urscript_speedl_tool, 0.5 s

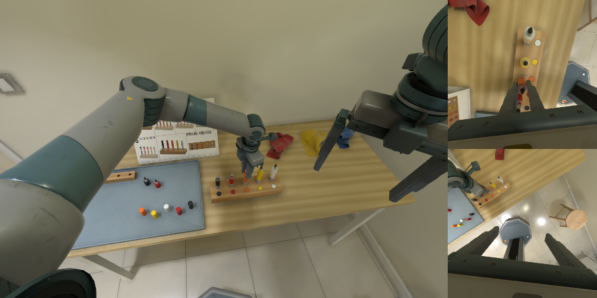R 259 327 215, 0 100 -1, 86 0 -51, 128. L 94 688 475, 0 100 0, 41 0 -91, 24. Base. Camera 815, 0 75 67, 100 0 0

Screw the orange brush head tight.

speedl(in_tool([0.000, 0.000, 0.000, 0.00, 0.00, 0.00]), a=5) # right
rq_move(0) # right
speedl(in_tool([0.000, 0.000, 0.000, -0.01, 0.01, -0.44]), a=5) # left
rq_move(188) # left
set_base([0.000, 0.000, 0.000])
